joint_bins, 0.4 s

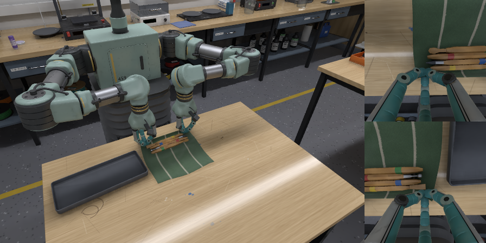R joints 94 23 -94 125 -121 103 11, 364 -53 24, 0 1 -100, -52 -85 0, 0, tips 0 -7 147, 6 2 148, -9 4 148. L joints 90 34 -90 130 -125 109 -1, 367 117 22, 0 0 -100, 48 -88 0, 0, tips 0 7 147, 5 -2 147, -8 -6 147. Torso joints 285. Base. Camera 1013 -231 628, -70 37 -61, 47 88 0

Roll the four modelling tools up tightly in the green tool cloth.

130 128 129 127 131 129 125 28 128 129 128 126 127 126 129 127 127 130 128 130 127 131 129 127 26 128 128 128 128 128 128 128 128 128 128 128 128 128
